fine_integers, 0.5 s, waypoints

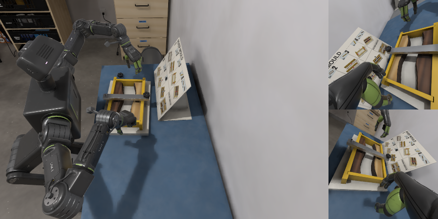R 319 -179 125, 0 0 -100, 65 76 0, 49, tips 15 15 125, 24 79 125, 7 79 125, -10 40 66, -21 39 59. L 417 219 140, 1 -1 -100, -58 81 -1, 54, tips 15 -12 124, 24 -82 126, 6 -81 125, -10 -41 66, -21 -39 60. Base. Camera 334 -766 946, 18 61 -77, 97 -24 4
31938,-17916,12543,-10953,-29427,1,4863,1541,1493,12451,2367,7861,12507,676,7851,12498,-977,4006,6614,-2086,3918,5942,41730,21860,14030,-9565,29875,-125,5426,1496,-1224,12401,2396,-8183,12572,643,-8116,12531,-974,-4058,6602,-2090,-3943,5988,0,0,0

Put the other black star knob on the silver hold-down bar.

31872,-17851,12582,-10952,-29424,2,4861,1548,1502,12453,2344,7903,12485,679,7841,12499,-981,4004,6616,-2063,3921,5953,35555,31519,9766,-4154,31152,-37,5450,1501,-1232,12403,2394,-8201,12568,642,-8110,12535,-974,-4059,6572,-2073,-3944,6001,0,7,-1
